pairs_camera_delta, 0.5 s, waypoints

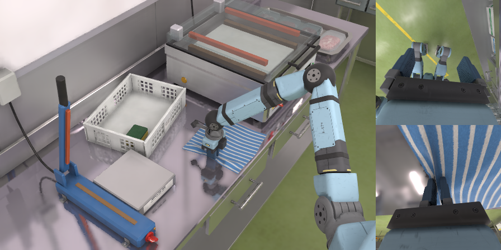R 98 112 1697, -1 75 67, 54 -55 63, 12. L -38 491 1015, -1 75 66, -15 -66 74, 94. Camera 2071, 1 -75 -66

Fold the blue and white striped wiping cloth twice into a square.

R: position x=+0 y=+2 z=+2 rotation rx=+0.2 ry=-0.2 rz=-0.5 grip=-12 | L: position x=+0 y=+0 z=+0
